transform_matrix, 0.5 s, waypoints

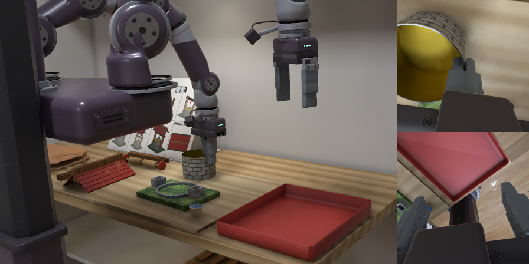R 312 -372 294, 0 0 -100, -49 -87 0, 94. L 476 13 69, 0 1 -100, -6 -100 -1, 3. Base. Camera -570 -891 460, 72 65 -22, 66 -75 -7
right matrix: 0.872 -0.489 -0.003 0.312 -0.489 -0.872 -0.002 -0.372 -0.002 0.003 -1.000 0.294; gripper: 0.094
left matrix: 0.998 -0.058 0.004 0.476 -0.058 -0.998 0.006 0.013 0.003 -0.006 -1.000 0.069; gripper: 0.003
base: 0.000 0.000 0.000

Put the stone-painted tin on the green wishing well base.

left matrix: 0.998 -0.058 0.006 0.423 -0.058 -0.998 0.005 -0.009 0.005 -0.006 -1.000 0.106; gripper: 0.000
